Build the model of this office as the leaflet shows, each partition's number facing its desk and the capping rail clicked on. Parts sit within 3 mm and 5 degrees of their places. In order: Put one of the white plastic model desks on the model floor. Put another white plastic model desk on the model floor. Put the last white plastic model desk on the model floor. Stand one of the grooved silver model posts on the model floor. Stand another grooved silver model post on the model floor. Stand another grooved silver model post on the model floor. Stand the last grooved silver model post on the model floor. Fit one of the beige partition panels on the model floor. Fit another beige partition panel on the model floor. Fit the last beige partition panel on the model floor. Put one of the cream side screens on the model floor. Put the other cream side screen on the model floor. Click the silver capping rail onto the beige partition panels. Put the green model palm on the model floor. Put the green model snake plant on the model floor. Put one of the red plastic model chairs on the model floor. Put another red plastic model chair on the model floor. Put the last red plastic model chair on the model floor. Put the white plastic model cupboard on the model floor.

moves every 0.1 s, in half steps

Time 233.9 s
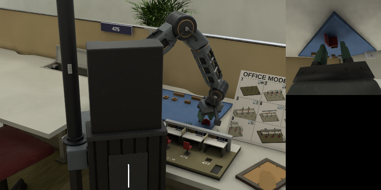C523 R569692641482587545407500464039e534578603

R500510500
R500510500
R500512500
R500512500
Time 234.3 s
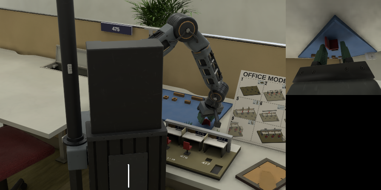C523 R569695641482587545407500463039e535579604

R498512499
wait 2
R500500500
hold
R500500500500500500461
hold
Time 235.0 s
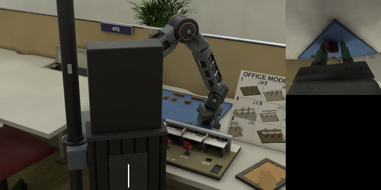C523 R568696641482587545407500464039e536580604

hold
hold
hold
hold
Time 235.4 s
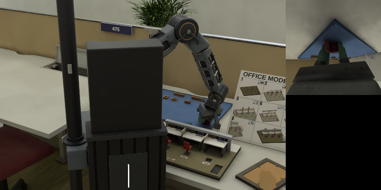C523 R568696641482587545407500464027e536580604

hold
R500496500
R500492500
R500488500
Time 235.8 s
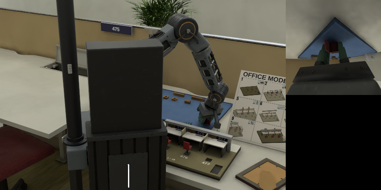C523 R569695641482587545407500464027e535580604

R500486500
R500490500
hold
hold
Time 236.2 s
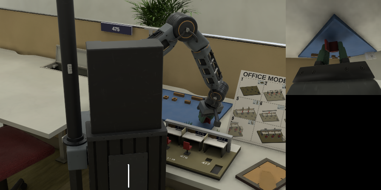C523 R569694641482587545407500464028e535578603

hold
R496480501498506506500
R490460499497514514500
R485440493496522520500
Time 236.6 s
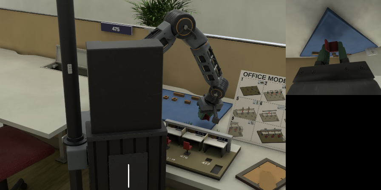C523 R567688641480587546405493470027e533576603

R486428485494530525500
R485424468491536528500
R487428451490542530500
R485442430487546534500
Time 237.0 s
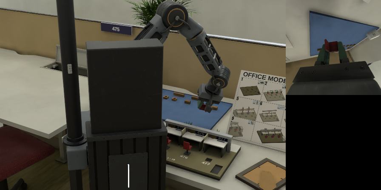C523 R564673633475585546404473498027e525566597

R484458417483548539500
R482476408481552544500
R483490406480552546500
R488494403479552544500
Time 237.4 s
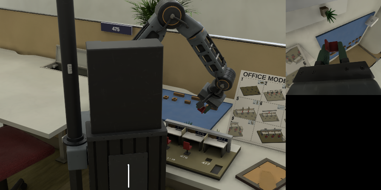C523 R561668614466582546423448537027e522563587

R496494406477552543500
R503492408477552543500
R508490412476550540500
R514492414475550538500
